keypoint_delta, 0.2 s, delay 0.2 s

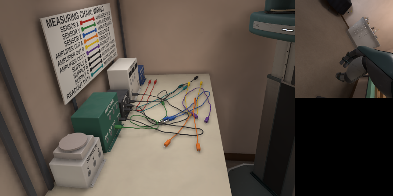R 488 494 413, -14 99 -2, 14 0 -99, 28, tips 15 25 124, 24 68 125, 7 68 125. Base. Camera 567, -4 44 90, 100 9 0

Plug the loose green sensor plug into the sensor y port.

R477496534502500497496500506t500500500i500499500 B500500500
